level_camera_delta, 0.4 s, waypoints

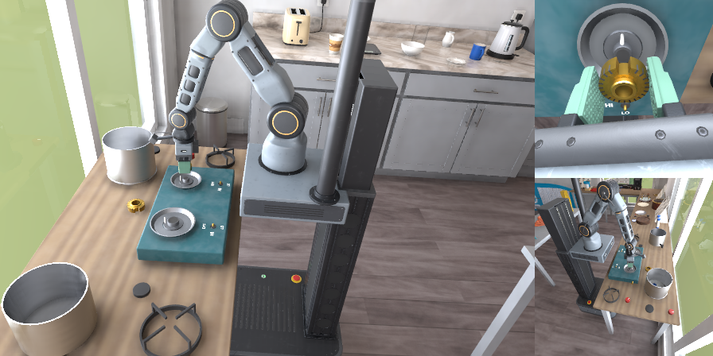R -227 761 1143, -1 100 0, -15 0 99, 45. Base. Camera 892, 4 57 82, 100 -8 0

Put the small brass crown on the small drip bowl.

R501530499500500500487
